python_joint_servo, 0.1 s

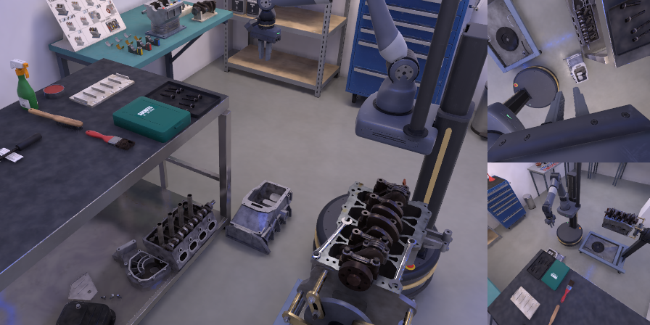R joints -20 38 61 0 81 117, 560 177 1082, 0 0 -100, 99 -13 0, 20. Torso joints 530. Base. Camera -187 1774 1864, 37 -71 -60, -88 -47 2
arm.servo_j([-0.340, 0.663, 1.070, 0.001, 1.407, 2.041])
arm.gripper.move(0.020)
torso.move(0.530)
base.move(0.000, 0.000, 0.000)

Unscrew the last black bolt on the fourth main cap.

arm.servo_j([-0.341, 0.662, 1.071, 0.001, 1.406, 2.042])
base.move(-0.053, 0.001, 0.003)
